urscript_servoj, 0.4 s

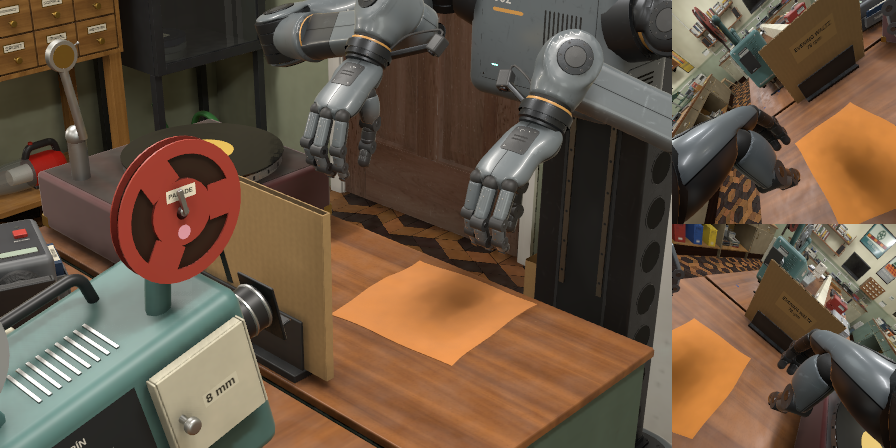R joints 63 42 -54 122 43 -96 75, 539 0 1032, 1 2 -100, 100 9 1, 37, tips 17 20 124, 26 73 125, 6 74 124, -15 75 121. L joints 20 60 -15 135 44 -90 53, 521 236 1004, 0 -3 -100, -100 -4 0, 39, tips 17 -19 124, 26 -73 125, 6 -74 124, -15 -75 121. Torso joints 627. Camera 1504 979 1584, -63 -66 -42, -72 70 -2
servoj([1.0994, 0.7352, -0.9459, 2.1342, 0.7578, -1.6726, 1.3084]) # right
rq_move(156) # right
set_thumb([0.017, 0.020, 0.124]) # right
set_index([0.026, 0.073, 0.125]) # right
set_middle([0.006, 0.074, 0.124]) # right
set_ring([-0.015, 0.075, 0.121]) # right
servoj([0.3522, 1.0508, -0.2650, 2.3551, 0.7650, -1.5792, 0.9206]) # left
rq_move(152) # left
set_thumb([0.017, -0.019, 0.124]) # left
set_index([0.026, -0.073, 0.125]) # left
set_middle([0.006, -0.074, 0.124]) # left
set_ring([-0.015, -0.075, 0.121]) # left
set_torso([0.627])

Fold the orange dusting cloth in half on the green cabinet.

servoj([1.0644, 0.5884, -1.1239, 2.0160, 0.5811, -1.5501, 1.3661]) # right
rq_move(152) # right
set_thumb([0.017, 0.019, 0.124]) # right
set_index([0.026, 0.075, 0.125]) # right
set_middle([0.006, 0.074, 0.125]) # right
set_ring([-0.015, 0.074, 0.121]) # right
servoj([0.2734, 1.0065, -0.3867, 2.3145, 0.5988, -1.4633, 0.9551]) # left
rq_move(154) # left
set_index([0.026, -0.074, 0.124]) # left
set_middle([0.006, -0.074, 0.125]) # left
